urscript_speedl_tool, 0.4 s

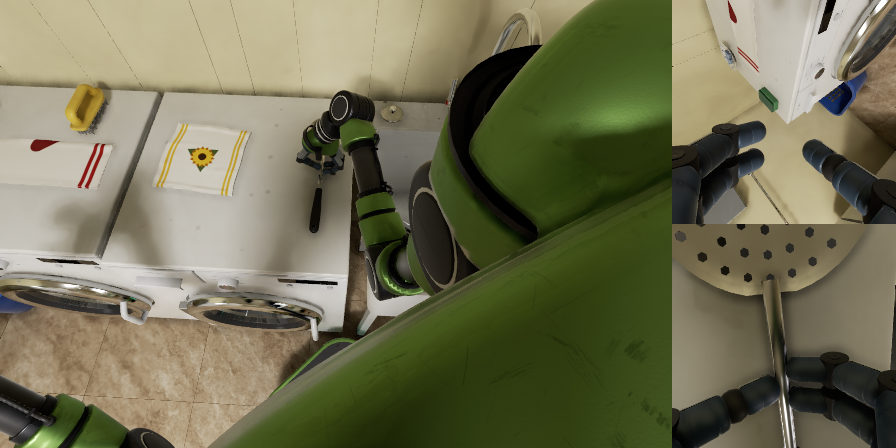R -37 771 547, 0 100 0, 100 1 -10, 3, tips 0 -11 127, 12 9 130, -12 9 131. L -656 562 129, -64 52 57, -3 72 -69, 27, tips 0 23 146, 12 -22 147, -12 -22 147. Camera 1084, 0 90 44, 100 0 0

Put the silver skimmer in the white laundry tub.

speedl(in_tool([-0.001, 0.001, -0.016, 0.00, 0.00, 0.00]), a=5) # right
rq_move(255) # right
set_thumb([0.000, 0.000, 0.000]) # right
set_index([0.000, 0.000, 0.000]) # right
set_middle([0.000, -0.001, -0.003]) # right
speedl(in_tool([0.000, 0.000, 0.000, 0.00, 0.00, 0.00]), a=5) # left
rq_move(200) # left
set_thumb([0.000, 0.000, 0.000]) # left
set_index([0.000, 0.000, 0.000]) # left
set_middle([0.000, 0.000, 0.000]) # left
